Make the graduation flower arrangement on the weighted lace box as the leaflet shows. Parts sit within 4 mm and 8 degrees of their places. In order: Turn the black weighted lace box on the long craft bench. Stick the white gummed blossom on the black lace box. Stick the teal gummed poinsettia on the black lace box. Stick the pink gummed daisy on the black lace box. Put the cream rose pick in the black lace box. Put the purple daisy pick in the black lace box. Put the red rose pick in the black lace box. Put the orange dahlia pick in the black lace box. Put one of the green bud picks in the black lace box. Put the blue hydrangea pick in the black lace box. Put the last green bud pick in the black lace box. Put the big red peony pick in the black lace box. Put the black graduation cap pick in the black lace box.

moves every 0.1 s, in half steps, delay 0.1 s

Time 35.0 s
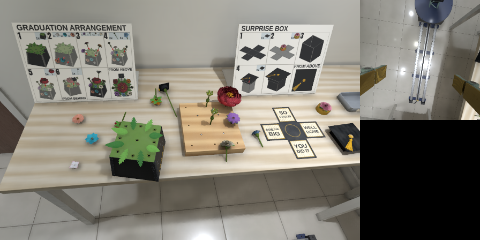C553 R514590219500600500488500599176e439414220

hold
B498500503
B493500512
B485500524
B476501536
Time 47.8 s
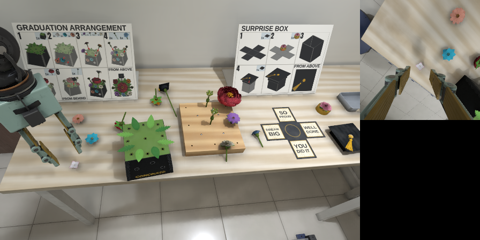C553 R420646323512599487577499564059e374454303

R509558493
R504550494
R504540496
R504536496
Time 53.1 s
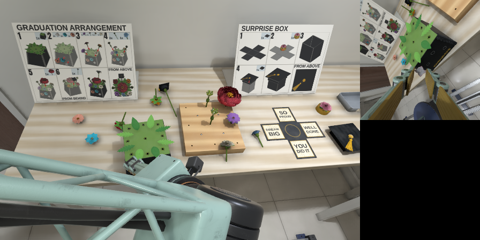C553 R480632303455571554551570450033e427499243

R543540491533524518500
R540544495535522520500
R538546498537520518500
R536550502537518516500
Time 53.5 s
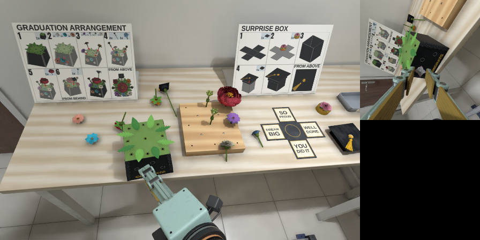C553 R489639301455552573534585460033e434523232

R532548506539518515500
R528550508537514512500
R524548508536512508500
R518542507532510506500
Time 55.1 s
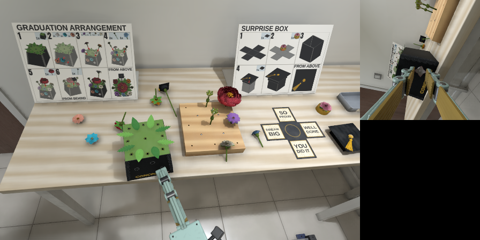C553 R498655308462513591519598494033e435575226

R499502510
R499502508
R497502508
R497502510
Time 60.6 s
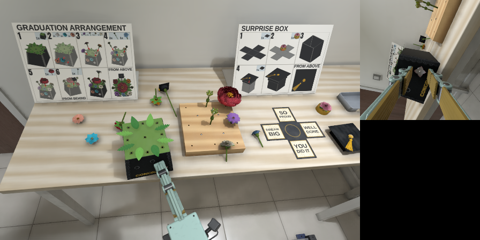C553 R496656313462513592519598494045e435573229

hold
R500500496
R507496478
R515488461500500500505
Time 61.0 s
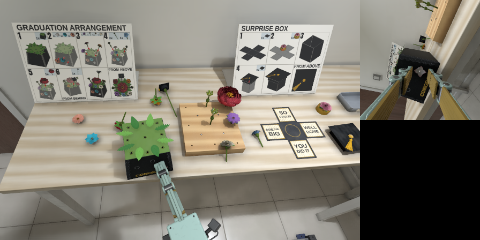C553 R496656312462513592519598494045e435573228

R513466457500500504500
R502442466499500508500
R487416483499500510500
R476404496495498510503
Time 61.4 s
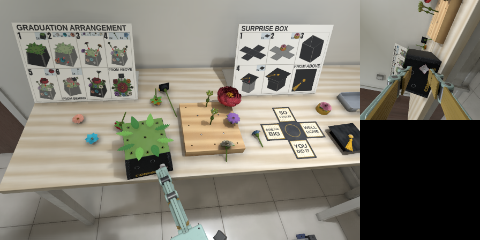C553 R498649305462512592516598494050e436569224

R469408508487496509500
R467420516478492505500
R465430520470490500500
R463438522464488496500
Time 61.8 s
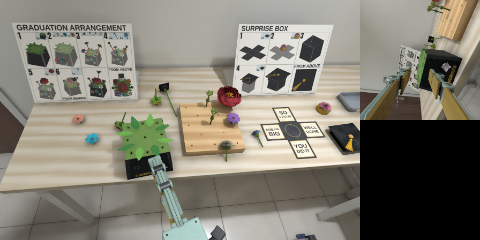C553 R493632305462516591510599487053e437540224

R461446521460488493504
R460454523459488489500
R460458525459486485500
R458462525461486483500
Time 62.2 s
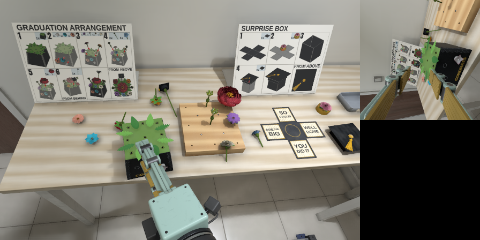C553 R485621310459538583514593465057e432511232

R460466525461486481503
R458472525461484479500
R456476527461484479500
R454482527463484478500
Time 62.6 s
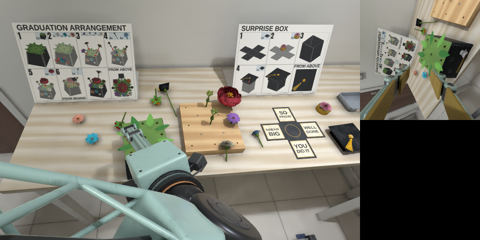C553 R477614315459561568528579446060e422486242

R456484529466484476504
R454486531468482474500
R454492533470482474500
R454494531470480474500
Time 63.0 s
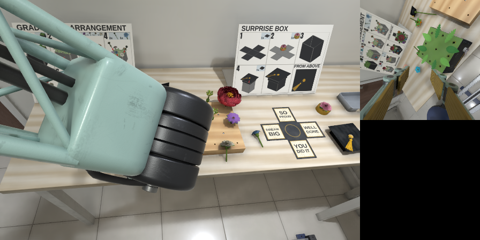C553 R467611320465580548545560434064e410468255

R456498533472480472503
R456502535474480472500
R454508535476478472500
R453512537478476472500
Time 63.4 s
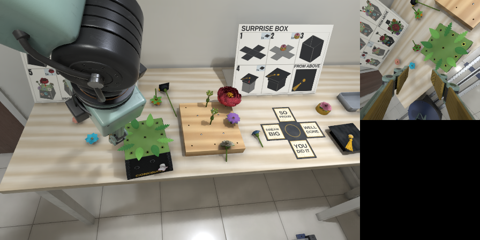C553 R458611327476593529563538432067e396455268

R451518537480476471503
R450524537482474471500
R448534535484472473500
R447548539486472475500
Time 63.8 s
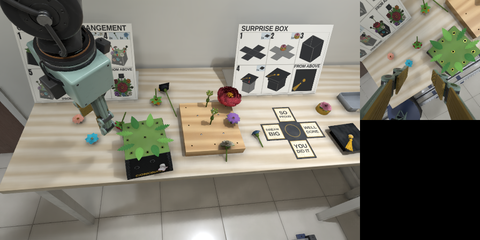C553 R448614334491599514579516441070e384447281

R447560541487472479500
R449574545489476485500
R453586543490482493500
R458594533492488501500
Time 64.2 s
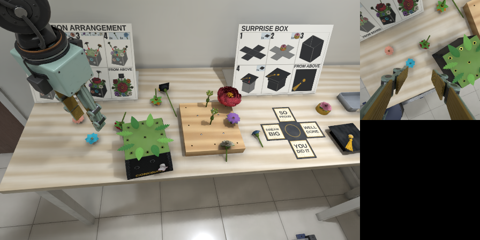C553 R438626342504600505590499457070e377449294

R466590524494492506500
R475568514498496506500
R483542509500498504500
R492518503
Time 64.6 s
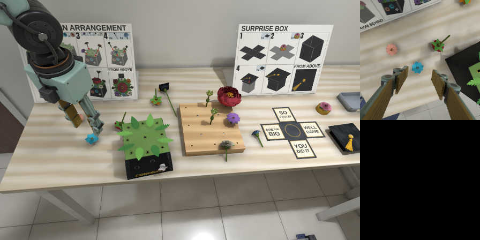C553 R431644348501600500593499463070e379461305

hold
hold
hold
hold
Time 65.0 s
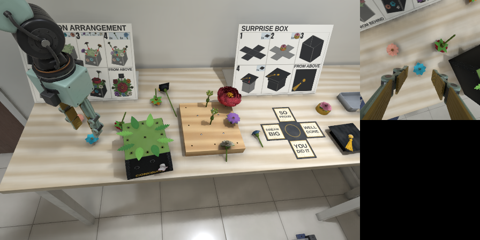C553 R430646348500600500593500463070e380463306

R500524500
R500548500500498500500
R500562498
R498554496
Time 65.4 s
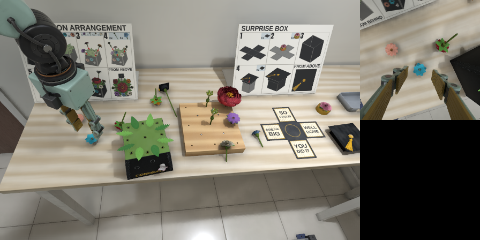C553 R430651348500600500593500464070e381466308

R498544496
R500538498
R500524500
hold
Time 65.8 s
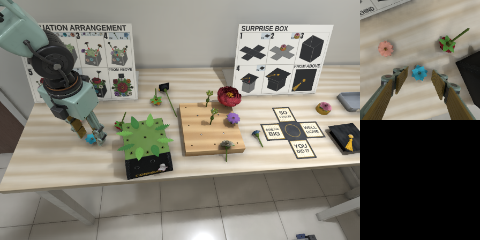C553 R430661348500600500593500464070e385474310

R500500500
R500500498500500500463
R500500500
R500500500
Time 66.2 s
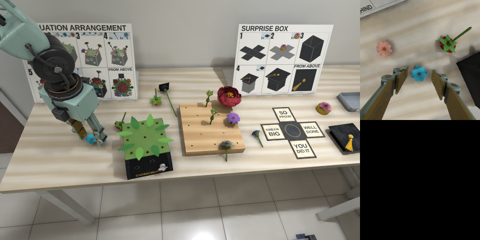C553 R430662348500600500593500464070e385474310

hold
hold
hold
R500498500
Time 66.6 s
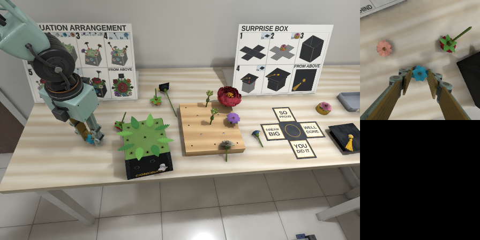C553 R430662348500600500593500464044e385474310

R498484500
R496470502
R496456502
R498454502
